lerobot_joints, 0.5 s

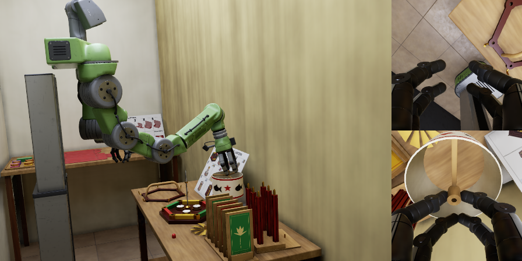R joints -21 20 30 66 118 136 85, 605 -50 230, 22 -12 -97, 50 87 1, 13, tips 18 -17 146, 18 12 147, -18 8 146, -18 -4 146. L joints 70 -17 79 45 128 137 -167, 223 592 200, -1 0 -100, 71 -71 0, 30, tips 18 23 147, 18 -23 147, -18 -23 147, -18 23 147. Torso joints 759. Base. Camera -19 -1559 642, 30 94 -14, 95 -31 -6
{"right_j1.pos": -20.6, "right_j2.pos": 20.4, "right_j3.pos": 30.3, "right_j4.pos": 66.2, "right_j5.pos": 117.7, "right_j6.pos": 136.0, "right_j7.pos": 85.4, "right_grip.pos": 10, "right_thumb_x.pos": 18.5, "right_thumb_y.pos": -17.4, "right_thumb_z.pos": 146.3, "right_index_x.pos": 18.4, "right_index_y.pos": 11.5, "right_index_z.pos": 146.5, "right_middle_x.pos": -18.4, "right_middle_y.pos": 7.8, "right_middle_z.pos": 146.3, "right_ring_x.pos": -18.4, "right_ring_y.pos": -4.5, "right_ring_z.pos": 146.3, "left_j1.pos": 70.2, "left_j2.pos": -16.9, "left_j3.pos": 79.1, "left_j4.pos": 44.9, "left_j5.pos": 128.0, "left_j6.pos": 137.0, "left_j7.pos": -167.1, "left_grip.pos": 24, "left_thumb_x.pos": 18.4, "left_thumb_y.pos": 23.1, "left_thumb_z.pos": 146.9, "left_index_x.pos": 18.4, "left_index_y.pos": -22.8, "left_index_z.pos": 146.6, "left_middle_x.pos": -18.4, "left_middle_y.pos": -22.8, "left_middle_z.pos": 146.6, "left_ring_x.pos": -18.4, "left_ring_y.pos": 22.8, "left_ring_z.pos": 146.6, "t1.pos": 758.9, "forward.pos": 0.0, "left.pos": 0.0, "turn_left.pos": 0.0}

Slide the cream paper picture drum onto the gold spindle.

{"right_j1.pos": -30.8, "right_j2.pos": 15.7, "right_j3.pos": 51.7, "right_j4.pos": 56.9, "right_j5.pos": 95.8, "right_j6.pos": 160.8, "right_j7.pos": 73.4, "right_grip.pos": 0, "right_thumb_x.pos": 18.5, "right_thumb_y.pos": -13.0, "right_thumb_z.pos": 144.7, "right_index_x.pos": 18.4, "right_index_y.pos": 4.2, "right_index_z.pos": 143.5, "right_middle_x.pos": -18.4, "right_middle_y.pos": 2.1, "right_middle_z.pos": 144.0, "right_ring_x.pos": -18.4, "right_ring_y.pos": 1.6, "right_ring_z.pos": 143.5, "left_j1.pos": 70.2, "left_j2.pos": -17.0, "left_j3.pos": 79.1, "left_j4.pos": 45.0, "left_j5.pos": 128.0, "left_j6.pos": 137.0, "left_j7.pos": -167.1, "left_grip.pos": 24, "left_thumb_x.pos": 18.4, "left_thumb_y.pos": 23.0, "left_thumb_z.pos": 147.1, "left_index_x.pos": 18.4, "left_index_y.pos": -23.2, "left_index_z.pos": 146.3, "left_middle_x.pos": -18.4, "left_middle_y.pos": -23.2, "left_middle_z.pos": 146.3, "left_ring_x.pos": -18.4, "left_ring_y.pos": 23.2, "left_ring_z.pos": 146.3, "t1.pos": 758.9, "forward.pos": 0.0, "left.pos": -0.1, "turn_left.pos": 0.0}
